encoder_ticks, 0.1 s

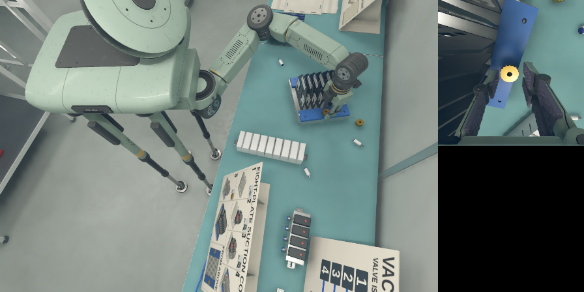R joints -55 110 85 100 69 91 -71, 722 20 88, 0 0 -100, 43 -90 0, 37. Torso joints 617. Base. Camera 434 -503 947, -15 37 -91, 99 8 -13
1423,3302,3013,3182,2835,3088,1238,37,617,0,0,2048

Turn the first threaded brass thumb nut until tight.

1422,3303,3014,3183,2834,3087,916,37,618,0,0,2048
